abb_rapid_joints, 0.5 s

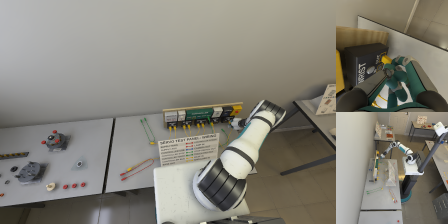R joints 53 81 71 -107 -24 -81, 541 -469 867, 51 -2 -86, -67 61 -41, 19, tips 0 32 86, 9 -1 143, -4 -10 124, -4 9 143, 18 6 102. Torso joints 937. Base. Camera 14 172 1875, 59 -9 -80, -14 -99 0
MoveAbsJ [52.7,81.0,70.6,-107.5,-24.3,-81.2], vmax, fine, tool0;
g_MoveTo 19.3;
Set_thumb [0.0,32.3,86.1];
Set_index [9.5,-0.6,143.4];
Set_middle [-3.9,-10.1,124.5];
Set_ring [-3.7,9.1,143.4];
Set_little [18.2,5.9,101.6];
Set_torso [937.1];
Set_base [0.0,0.0,0.0];

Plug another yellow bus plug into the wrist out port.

MoveAbsJ [51.7,81.4,68.6,-109.2,-24.5,-78.5], vmax, fine, tool0;
g_MoveTo 22.7;
Set_thumb [0.0,28.5,99.8];
Set_index [-8.4,2.9,131.0];
Set_middle [-12.9,-18.0,107.5];
Set_ring [5.2,-7.3,131.4];
Set_little [20.5,7.2,90.5];
Set_base [0.1,0.0,0.0];
